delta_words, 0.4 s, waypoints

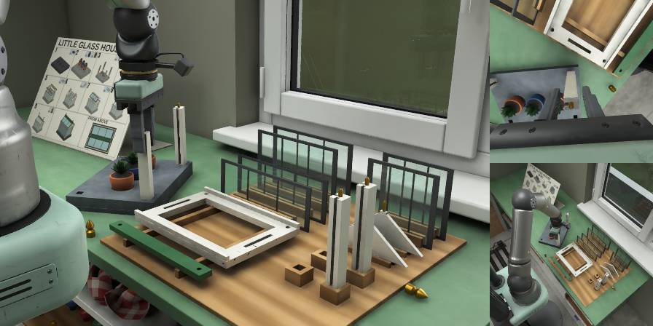R -188 288 975, 0 100 0, -21 0 -98, 36. Camera 1209, 0 32 95, 100 0 0

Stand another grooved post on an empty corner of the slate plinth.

R right 17 up 64 near 11 ccw 3
